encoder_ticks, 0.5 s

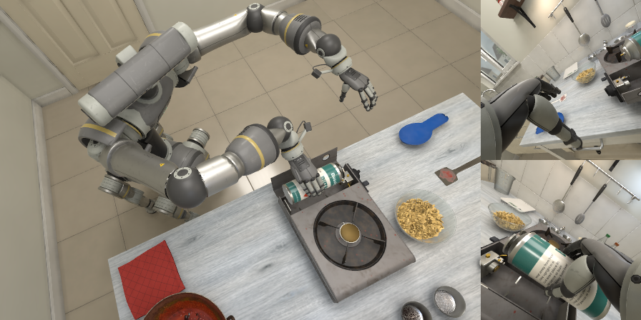R joints 145 16 -114 90 -121 88 -56, 804 -58 158, 29 -3 -96, 70 -68 23, 59, tips 12 5 105, 18 77 105, 3 77 105, -11 77 102, -23 76 91. L joints 128 51 -85 81 -93 40 -172, 863 232 202, 27 -20 -94, -87 37 -33, 81, tips 13 11 103, 18 -88 105, 3 -89 106, -11 -90 102, -24 -88 86. Torso joints 105. Camera 794 -409 957, -26 39 -88, 93 35 -11
3698,2228,755,3074,667,3046,1405,59,12,5,105,18,77,105,3,77,105,-11,77,102,-23,76,91,3506,2632,1078,2964,994,2503,90,81,13,11,103,18,-88,105,3,-89,106,-11,-90,102,-24,-88,86,105

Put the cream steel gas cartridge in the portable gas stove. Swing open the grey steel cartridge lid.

3657,2213,733,3067,628,3019,1420,44,12,47,94,17,53,104,3,63,103,-11,70,102,-24,75,92,3505,2632,1078,2964,995,2503,90,81,13,10,103,18,-89,104,3,-89,106,-11,-90,102,-24,-88,86,105
